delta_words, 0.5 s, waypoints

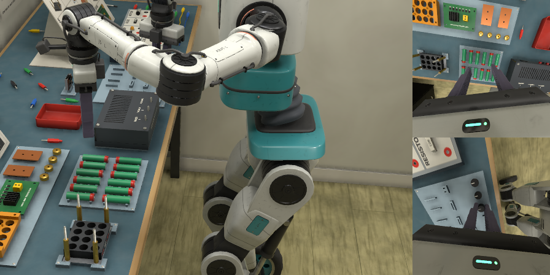R -102 952 1890, 0 100 0, 89 0 -46, 20. L -245 822 1365, 0 100 0, -20 0 98, 60. Base. Camera 984, 2 53 85, 100 -4 0

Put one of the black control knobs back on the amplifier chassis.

R left 6 up 61 near 90 tipaway 0 close 19 L right 0 B500500500
